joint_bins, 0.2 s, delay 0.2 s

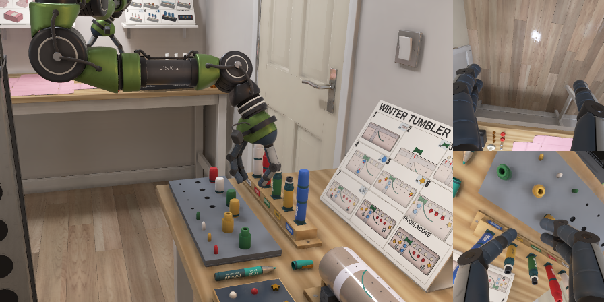R joints 6 -10 98 -29 -64 -127, 429 -299 118, -4 4 -100, -61 79 6, 32, tips 0 -25 145, 12 24 147, -12 24 147. L joints 65 32 64 -38 -110 -74, 253 741 238, 0 0 -100, -100 0 0, 126, tips 0 75 145, 12 -74 147, -12 -74 147. Torso joints 841. Base. Camera 22 -1178 519, 34 88 -33, 93 -36 2

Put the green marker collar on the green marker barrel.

142 126 124 134 139 115 66 128 128 128 128 128 128 128 128 128 128 128 128 128 128 128 255 128 128 128 128 128 128 128 128 128 128 128 128 128
